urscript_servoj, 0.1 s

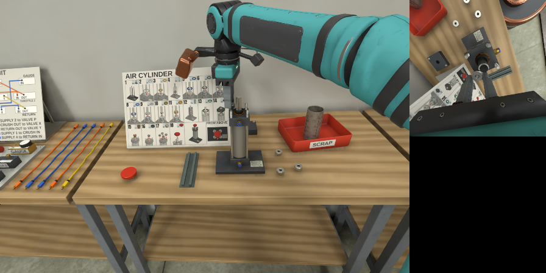R joints -16 -2 90 0 92 -46, 611 159 226, 0 0 -100, -89 46 0, 23. Base. Camera -18 317 539, 83 -10 -56, -17 -98 -9
servoj([-0.2810, -0.0378, 1.5694, 0.0002, 1.6054, -0.8109])
rq_move(203)
set_base([0.000, 0.000, 0.0000])

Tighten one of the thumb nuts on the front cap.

servoj([-0.2783, -0.0368, 1.5688, -0.0011, 1.6062, -0.1679])
rq_move(213)
